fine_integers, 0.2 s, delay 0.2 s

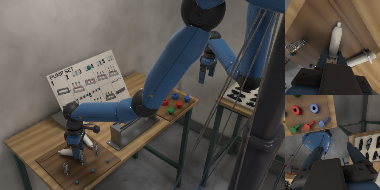R 300 -350 981, 0 0 -100, 0 -100 0, 94. L 492 380 833, 0 0 -100, 56 -83 0, 33. Base. Camera -261 859 1710, 53 -64 -55, -76 -65 2
30024,-34962,98143,31414,1,-9,9400,49174,37964,83341,-30051,-9136,-27,3319,0,0,0

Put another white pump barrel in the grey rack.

30014,-34960,98152,31415,1,-3,9400,49365,37676,89488,-30005,-8976,-83,2540,-1,-11,-1
